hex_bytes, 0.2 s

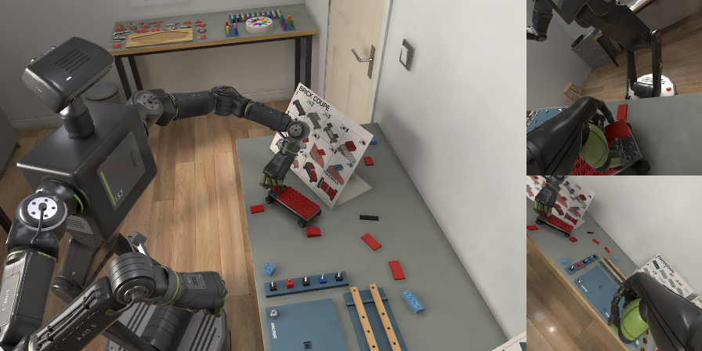R -148 739 416, 0 100 0, 92 0 39, 0, tips 17 41 106, 20 50 107, 6 44 64, -10 43 57, -22 42 52. L -13 990 1023, -2 100 -2, 74 3 68, 16, tips 17 -25 107, 18 -67 108, 6 -45 63, -10 -43 56, -22 -42 51. Base. Camera 1061, -3 68 74, 100 5 0

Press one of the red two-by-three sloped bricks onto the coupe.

8037FC7FE800800800FF98008008008008008008008008008008008008008008007BE7F680E8027FC7DFFEF8117F87FC800800800800800800800800800800800800800800800
